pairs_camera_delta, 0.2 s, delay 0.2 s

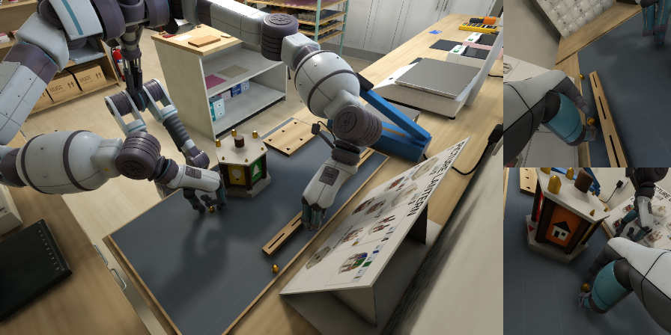R -116 110 767, 10 75 66, 99 -13 0, 15, tips 22 33 153, 23 83 155, 9 54 93. L 164 132 699, 5 76 64, 60 -54 59, 16, tips 22 -33 153, 23 -84 155, 9 -54 93. Base. Camera 610, -7 -75 -66

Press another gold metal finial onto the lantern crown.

R: position x=+0 y=+1 z=+0 grip=-10 thumb thumb_x=+0 thumb_y=+7 thumb_z=+0 index index_x=+1 index_y=-9 index_z=+0 middle middle_x=+0 middle_y=+0 middle_z=+0 | L: grip=+1 thumb thumb_x=+0 thumb_y=+1 thumb_z=+0 index index_x=+0 index_y=+0 index_z=+0 middle middle_x=+0 middle_y=+0 middle_z=+0 | base forward=+0 left=+0 turn_left=+0.0
